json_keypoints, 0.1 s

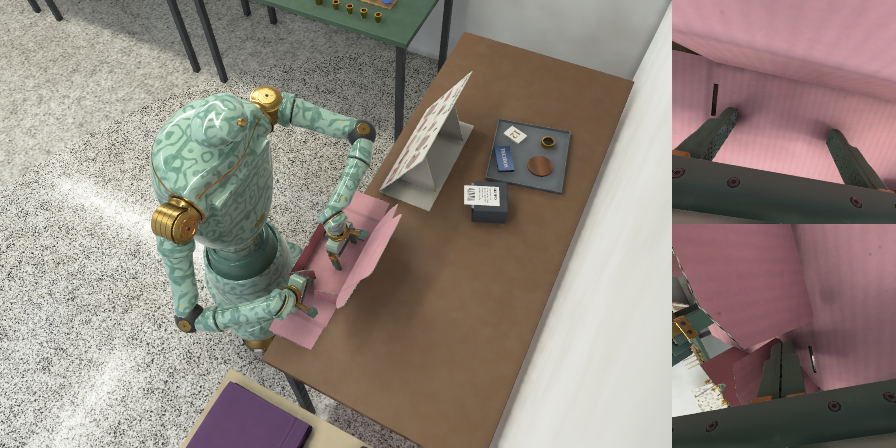R 405 -109 26, -2 73 -68, 1 -68 -73, 0. L 457 41 16, 15 0 -99, 2 -100 0, 100. Base. Camera 984 -718 1715, -31 42 -85, 87 48 -7
{"right": {"points": [407.8, -196.8, 108.2, 404.9, -102.3, 33.6, 405.2, -116.0, 19.0]}, "left": {"points": [439.6, 40.8, 134.6, 458.4, -18.9, 15.9, 456.1, 101.3, 15.9]}, "base": [0.0, 0.0, 0.000]}

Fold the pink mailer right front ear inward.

{"right": {"points": [393.3, -166.7, 113.9, 386.1, -74.1, 36.9, 387.3, -91.9, 19.4]}, "left": {"points": [438.1, 40.5, 120.7, 456.8, -18.9, 1.8, 452.6, 101.3, 1.9]}, "base": [0.1, 0.0, 0.000]}
